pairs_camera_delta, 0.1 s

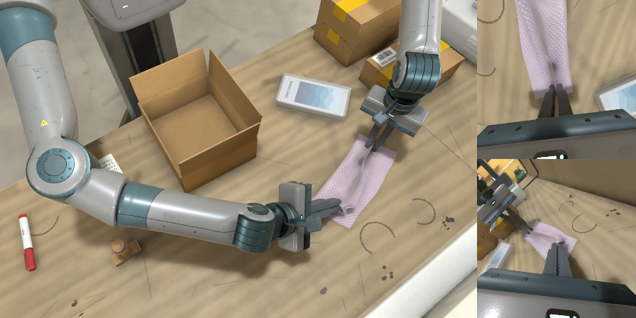R 213 102 817, 73 -7 68, -1 99 11, 2. L 340 -37 922, 1 49 87, -81 -51 29, 8. Camera 809, -1 -48 -88

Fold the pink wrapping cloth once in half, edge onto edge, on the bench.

R: position x=+0 y=+0 z=+0 rotation rx=+0.1 ry=+0.0 rz=+0.1 grip=-2 | L: position x=+5 y=+4 z=+1 rotation rx=+0.1 ry=+0.4 rz=-0.2 grip=+6
